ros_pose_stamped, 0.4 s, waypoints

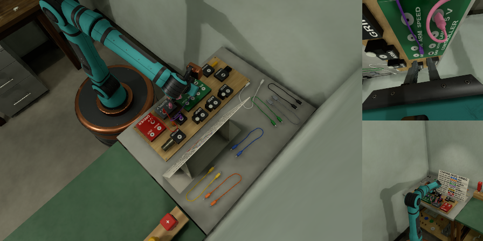R 532 367 80, -22 58 -79, -94 -34 0, 24. Camera 1059 23 1019, -39 18 -90, 55 84 -7
pose: {position: {x: 0.5323, y: 0.3671, z: 0.0801}, orientation: {x: -0.775, y: 0.541, z: 0.268, w: 0.185}}
gripper: {position: 0.0238}

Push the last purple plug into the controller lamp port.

pose: {position: {x: 0.5271, y: 0.3795, z: 0.0383}, orientation: {x: -0.776, y: 0.540, z: 0.266, w: 0.188}}
